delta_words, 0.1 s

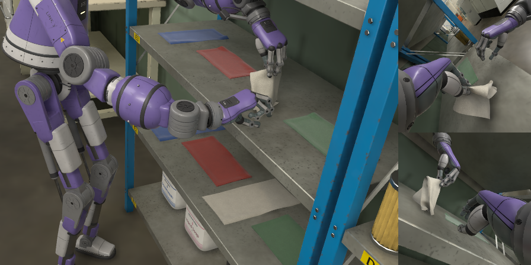R 204 555 1023, 73 60 31, 55 -80 24, 22, tips 15 28 124, 24 66 126, 6 65 126, -10 40 66. L 241 491 1171, 26 97 -5, -42 16 89, 0, tips 15 -38 126, 24 -49 125, 6 -49 126, -10 -43 55. Camera 1549, 4 51 86, 100 -9 0

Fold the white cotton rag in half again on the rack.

R open 1t500499500i500500500r500500500 L left 4 down 1 away 6 tipnear 1 tipleft 1t505460479i493518492m498518489r500500500
